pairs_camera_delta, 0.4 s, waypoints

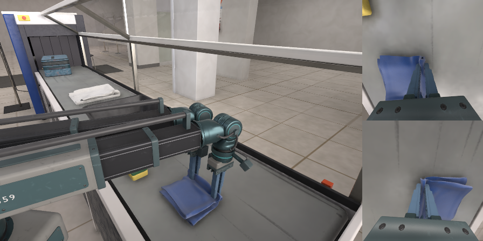R 114 238 669, -7 93 37, -78 19 -60, 10. L 47 200 752, -6 93 37, 78 -19 60, 10. Camera 529, -1 -91 -42

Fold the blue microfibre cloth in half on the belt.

R: position x=+6 y=-1 z=+5 rotation rx=+2.9 ry=+1.6 rz=-3.5 grip=+24 | L: position x=+6 y=-1 z=+5 rotation rx=+3.1 ry=+1.6 rz=-3.5 grip=+26
